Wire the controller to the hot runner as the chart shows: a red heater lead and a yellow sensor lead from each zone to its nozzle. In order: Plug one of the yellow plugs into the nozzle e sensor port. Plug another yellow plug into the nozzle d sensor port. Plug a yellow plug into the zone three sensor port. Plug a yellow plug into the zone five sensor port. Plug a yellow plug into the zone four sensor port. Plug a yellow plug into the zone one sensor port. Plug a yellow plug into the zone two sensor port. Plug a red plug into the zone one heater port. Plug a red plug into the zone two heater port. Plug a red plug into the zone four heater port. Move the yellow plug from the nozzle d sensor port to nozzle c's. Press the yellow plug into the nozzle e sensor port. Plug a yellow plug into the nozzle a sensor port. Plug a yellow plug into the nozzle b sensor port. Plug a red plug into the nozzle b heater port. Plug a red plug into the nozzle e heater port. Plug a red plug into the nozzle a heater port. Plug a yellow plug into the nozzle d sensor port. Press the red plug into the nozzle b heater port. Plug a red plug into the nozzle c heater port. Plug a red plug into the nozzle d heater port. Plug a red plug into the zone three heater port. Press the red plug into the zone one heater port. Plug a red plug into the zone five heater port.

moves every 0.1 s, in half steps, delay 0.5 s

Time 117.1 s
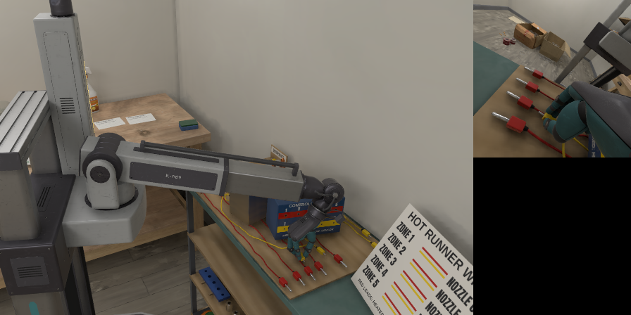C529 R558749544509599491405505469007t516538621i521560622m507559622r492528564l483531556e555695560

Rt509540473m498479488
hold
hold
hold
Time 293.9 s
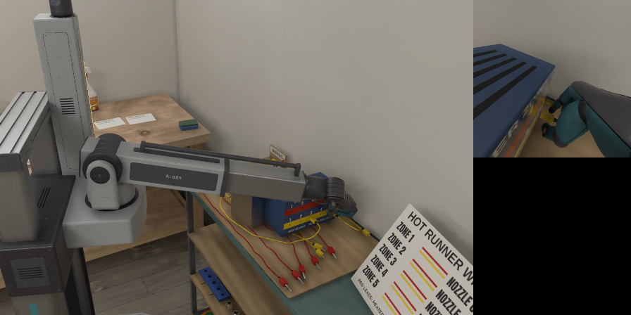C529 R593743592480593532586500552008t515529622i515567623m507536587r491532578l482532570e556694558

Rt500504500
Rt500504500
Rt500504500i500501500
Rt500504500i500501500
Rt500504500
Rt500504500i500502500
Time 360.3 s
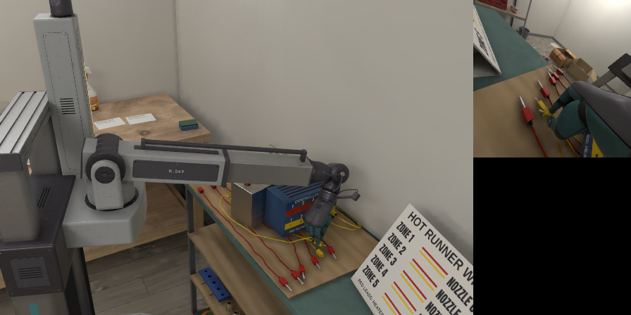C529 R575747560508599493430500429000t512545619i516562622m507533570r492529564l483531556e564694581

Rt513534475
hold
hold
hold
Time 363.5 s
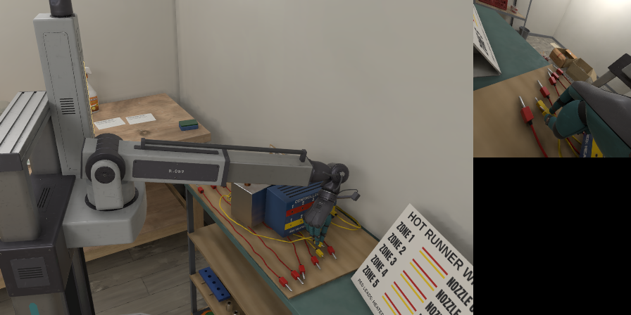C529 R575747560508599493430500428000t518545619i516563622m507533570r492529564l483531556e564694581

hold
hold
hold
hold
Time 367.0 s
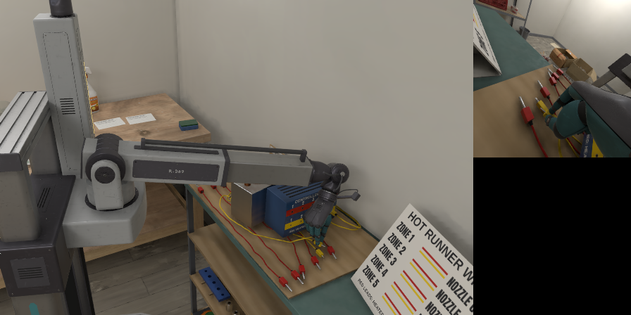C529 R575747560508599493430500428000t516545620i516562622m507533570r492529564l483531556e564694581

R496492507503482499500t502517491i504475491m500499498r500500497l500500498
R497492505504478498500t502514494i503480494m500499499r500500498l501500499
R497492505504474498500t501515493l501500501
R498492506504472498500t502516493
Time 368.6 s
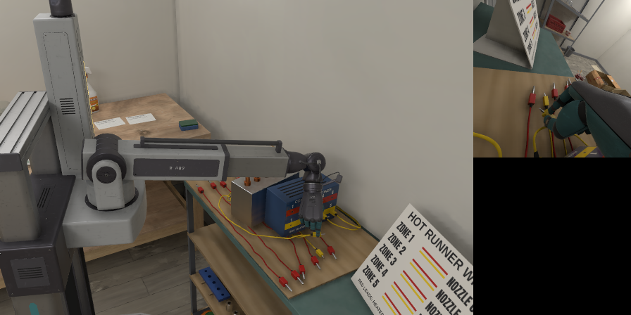C529 R573742565513599507480510402000t517543621i518561622m507532569r492528563l483531556e543687584

R495498504503466495500t503523488i504477492
R495498504503464495500t502518492i503482495
R495498504503464495500t502520490i503479493
R495498504503466495500t502522488i503475491
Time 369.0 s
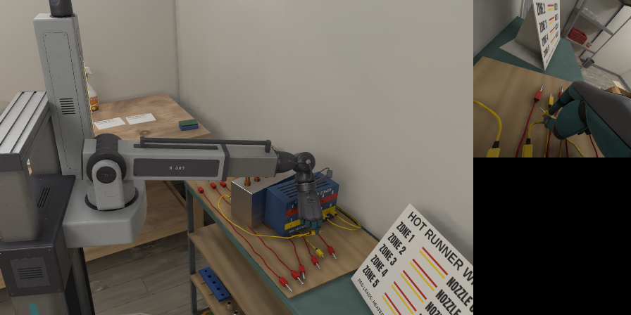C529 R572741567514598514511513401000t518542621i516561622m507533570r492528563l483531556e534686582

R494500501503466495500t502520489i504479493
R494500501504466493500t502523488i504476492
R494500501504466493500t502520490i501478492m500500499
R494500501503466495500t503524487i502473490
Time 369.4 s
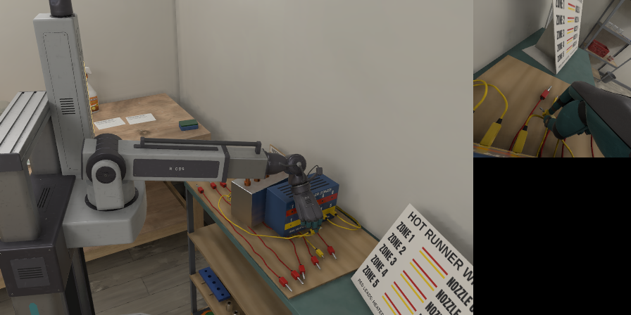C529 R570740569512597519537514408000t518543621i517562622m507533570r492528564l483531556e526685578

R494500498503466495500t504528483i501469486
R493500500503466495500t505532480i500465483
R493502500503466495500t507535476i507462481
R491502499503464495500t507537473i508460479
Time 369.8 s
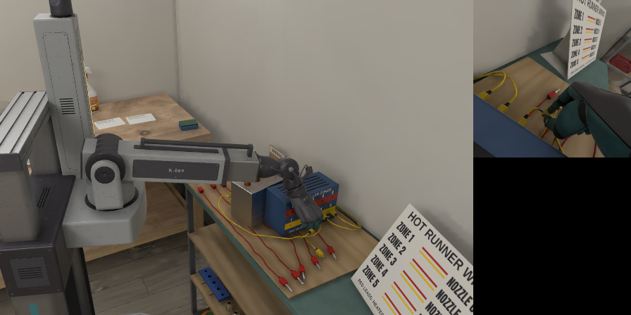C529 R569740570510596525561514422000t518543621i519561622m507533570r492528564l483531556e520685573

R489502498502464497500
R491502496502466497500i509460479
R492502497503466495500t504532479i508464483
R492502497503466495500t501527484i506470487l501500500
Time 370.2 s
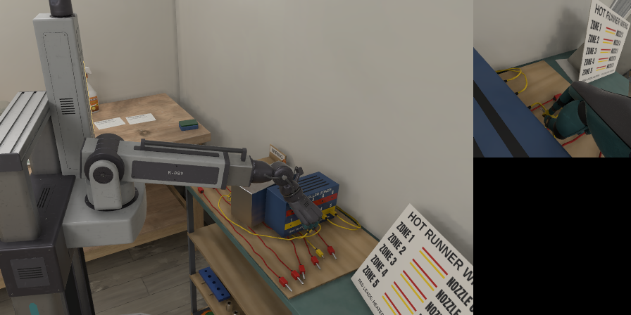C529 R567740570507596529579513440000t517543621i516561622m507533570r492528564l483531556e515686567

R492502497502466497500t498525486i505473489
R491502496499468497500t498528482i506468486
R491502496499468497500t498524487i505474490
R492502494502470497500t496517491i503480493
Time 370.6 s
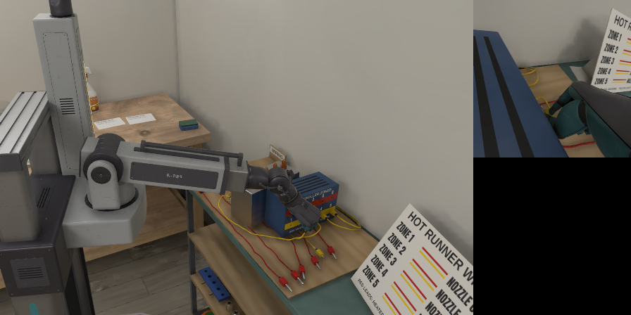C529 R565740570501595531593511464000t520544620i516561622m507533570r492528564l483531556e512687560

R492502494502470497500
R492502494499472497500t496517492
R491504496499472497500t496515493i503481494
R491502496499474497500l501500501
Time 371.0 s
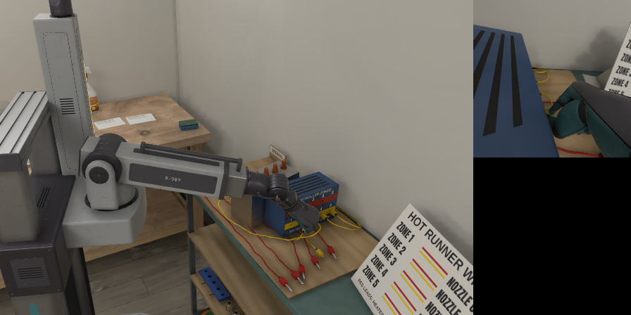C529 R562741570496595532599508489000t521544620i516561622m507533570r492528564l483531556e512688554

R492502494498476496500t498517492
R493502496497476498500
R494502494497476498500
R493502493498476496500
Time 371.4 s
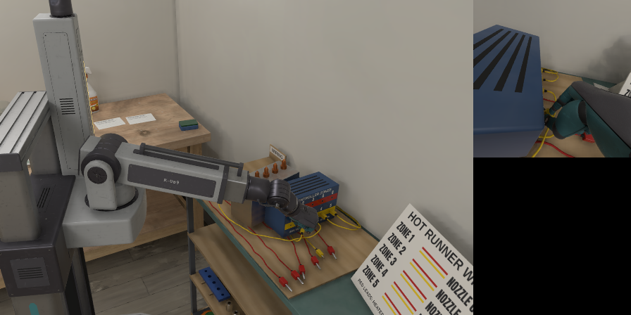C529 R560741569492595531599505512000t519544620i516562622m507533570r492528564l483531556e513689548

R492502494498476496500
R493502496497480498500
R496502495497482498500
R496502495498488499500
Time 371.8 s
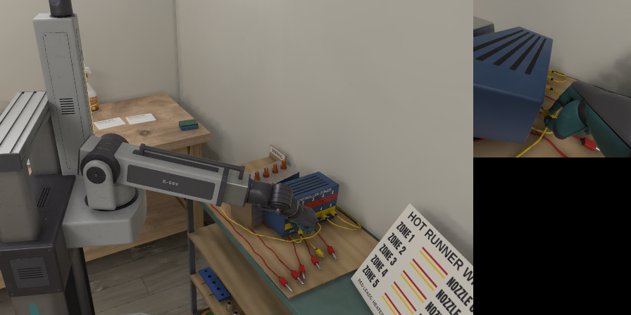C529 R558742568489596527595503530000t517543621i516562622m507533570r492528564l483531556e514690545

hold
hold
hold
R502504501
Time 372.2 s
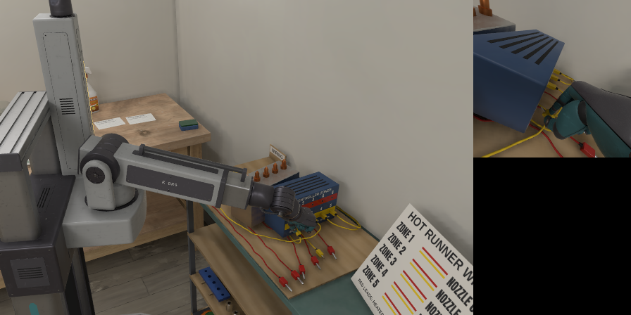C529 R556742567487597523589501546000t517543621i516562622m507533570r492528564l483531556e515690542

R501508503
R499510504
R499508504
R498504503
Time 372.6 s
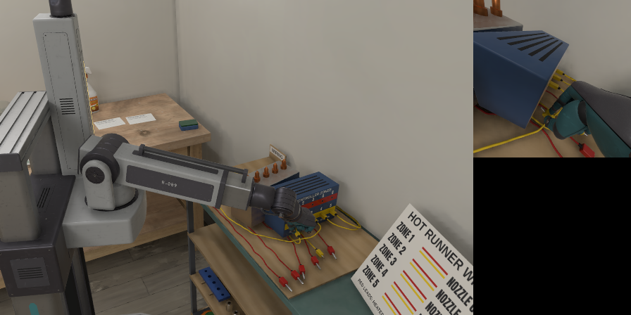C529 R555742566487597521586501551000t516543621i516562622m507533570r492528564l483531556e516690541

R498502503
hold
R501500503t502518491
hold
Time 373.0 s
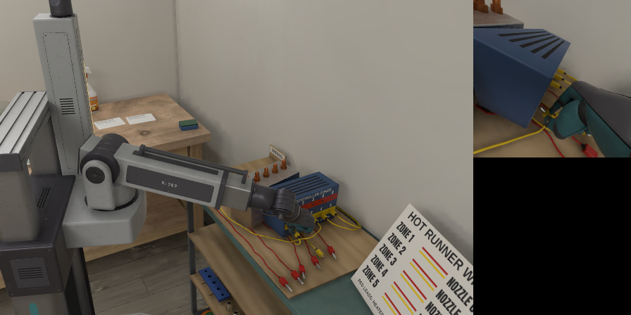C529 R555744567486597521586501551000t516543621i516562622m507533570r492528564l483531556e515691542

hold
hold
hold
hold
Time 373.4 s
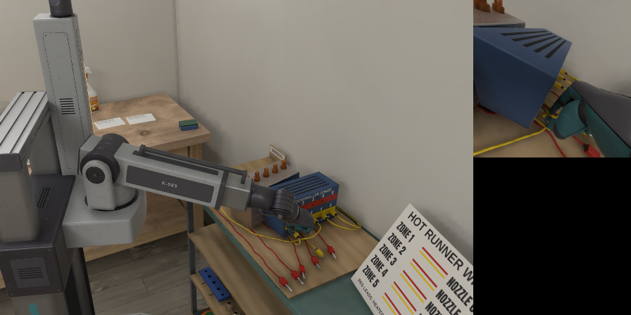C529 R554744568487597521586501551000t516543621i516562622m507533570r492528564l483531556e515692542

hold
R500498500
hold
R498496499t503520489i504479493r500501499
Rt504524486i505475491
R498496499t504528483i505470488
Rt505531480i507466485
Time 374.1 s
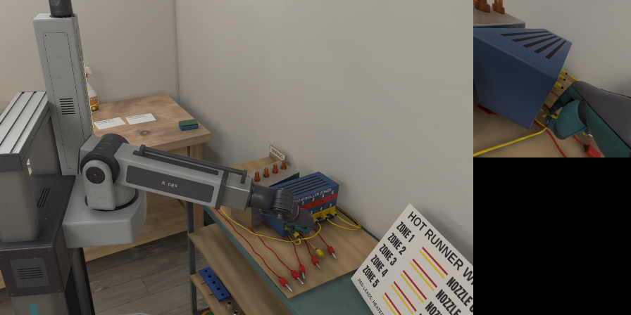C529 R554744568487597521586501551000t516543621i516562622m507533570r492528564l483531556e515692543

R498496499t503523487i505473490
Rt502516492i503481494r500500498
R501498498r500500499
hold
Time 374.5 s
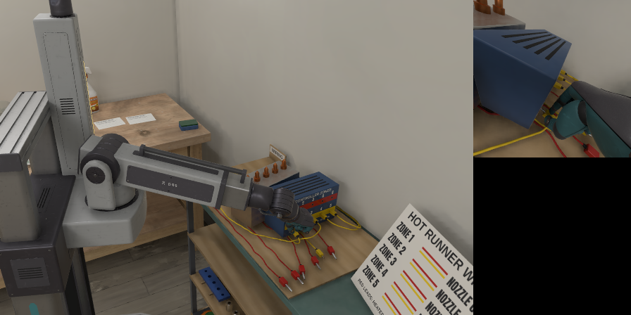C529 R554744568487597521586501551000t516544620i516562622m507533570r492529564l483531556e514691542

hold
hold
hold
hold
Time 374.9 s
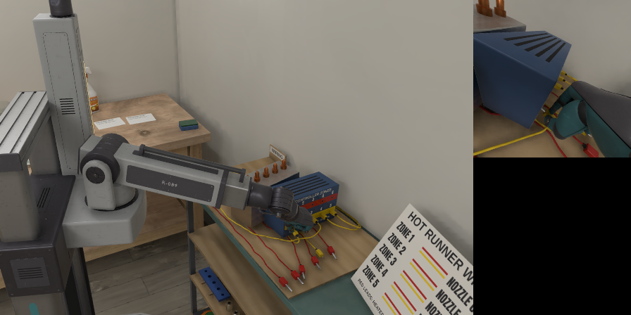C529 R553743568487597521586501551000t516544620i516563622m507533570r492529563l483531556e514690542

R502498501
R502496501
R502496501
R502494501t502519490i504478493
R501494503t503523487i505474491
R501494503t504527484i505470488
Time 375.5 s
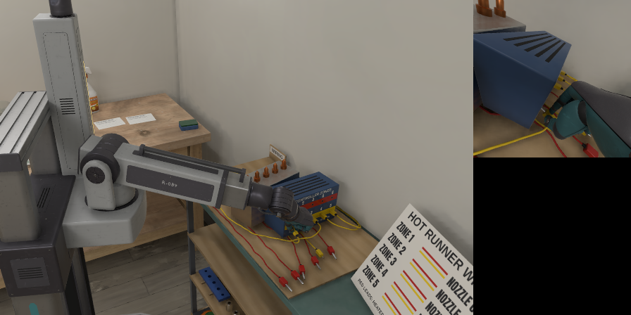C529 R553743567487597521586501551000t517544620i516563622m507533570r492529564l483531556e514690542

Rt505530481i506465485
Rt507533477i508462481
Rt507536473i508458478
hold
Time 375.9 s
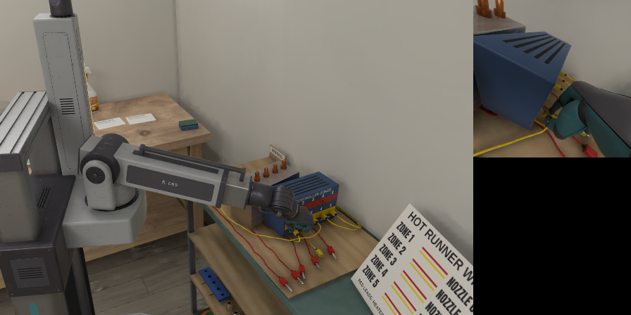C529 R554742568487597521586501551000t516544620i516562622m507533570r492529564l483531556e514690542

Ri509459478
Rt508535474
hold
hold
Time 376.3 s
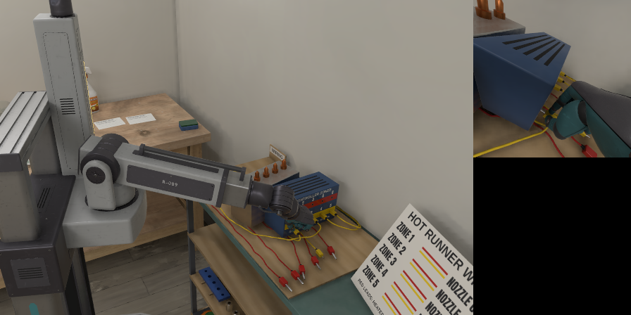C529 R554742568487597521586501551000t515544620i516562622m507533570r492529564l483531556e514689543

hold
hold
hold
hold
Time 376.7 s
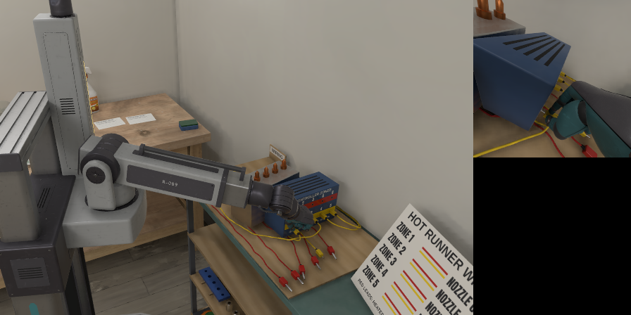C529 R554742568487597521586501551000t515545620i516562622m507533570r492529564l483531556e514689543

hold
hold
hold
hold
hold
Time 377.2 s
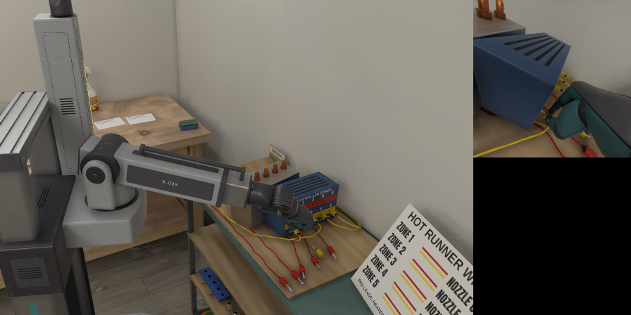C529 R554741568487597521586501551000t515544620i516562622m507533570r492529564l483531556e514689543

hold
hold
hold
hold
hold
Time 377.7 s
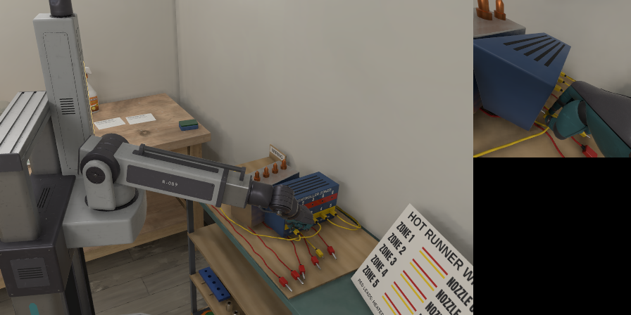C529 R554741568487597521586501551000t515544620i516562622m507533570r492529564l483531556e514689543

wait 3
R500498500
R499498502
hold
R499498502
R498496503
hold
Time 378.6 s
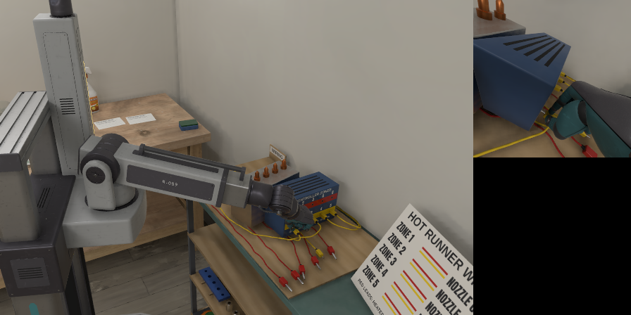C529 R554741568487597521586501551000t515544620i516562622m507533570r492529564l483531556e514689543

R498498503t509536474i509459479
R498498503
R497498505
R500500500
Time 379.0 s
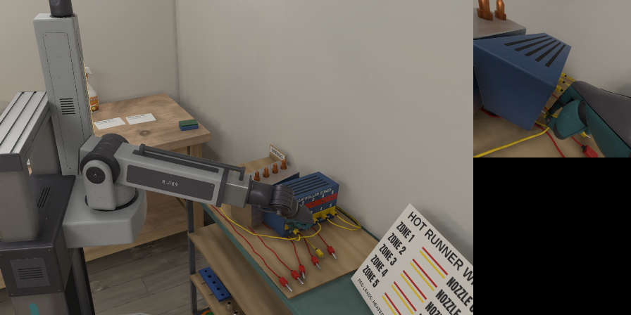C529 R553741568487597521586501551000t516544620i516562622m507533570r492529564l483531556e514689543

hold
hold
hold
hold
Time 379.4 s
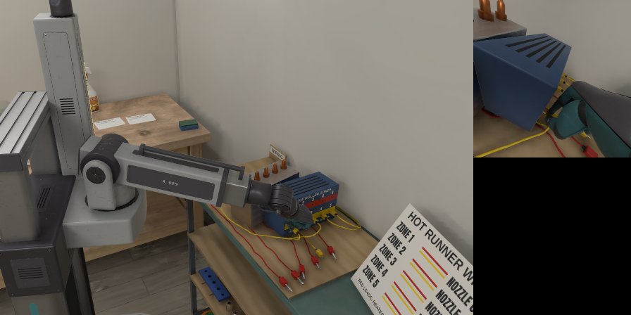C529 R553741569487597521586501551000t515545620i516562622m507533570r492529564l483531556e513689543

hold
R502498501498500499500
R501498503495498497500
R499496504492498494500
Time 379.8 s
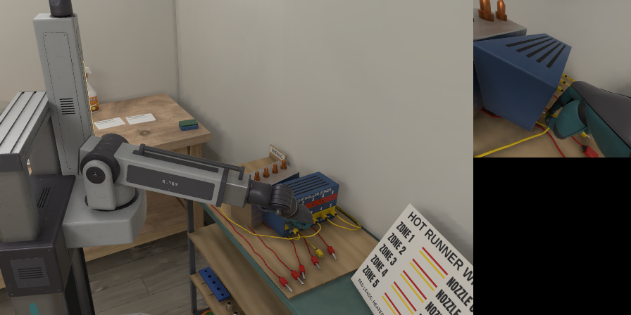C529 R553741569487597521586501551000t516545620i516562622m507533570r492529564l483531556e513689543

R499496504488500492500
R498496503490500493500
R497496505
R497498505498500499500
hold
R498498503
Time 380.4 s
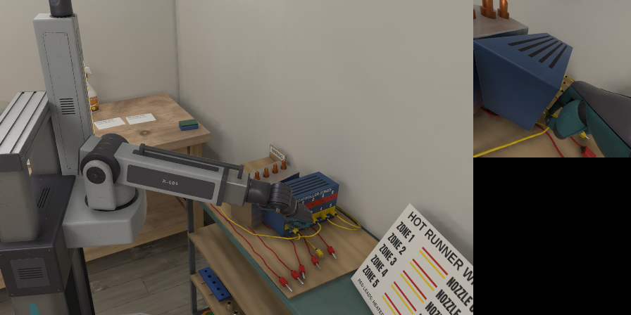C529 R553741569489598518586501552000t516545620i516562622m507533570r492529564l483531556e512688545

hold
R498500503
R498500503
R500500500
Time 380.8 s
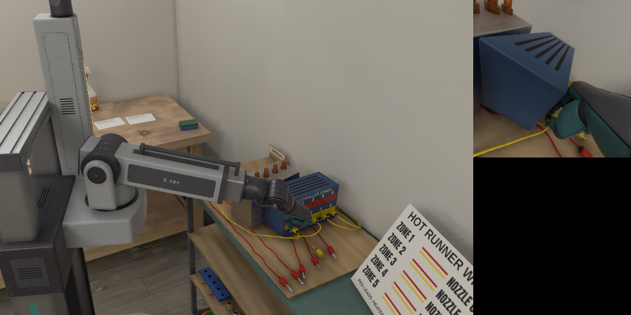C529 R553741569492599513586500551000t516545620i516562622m507533570r492529564l483531556e510687547

hold
hold
hold
hold
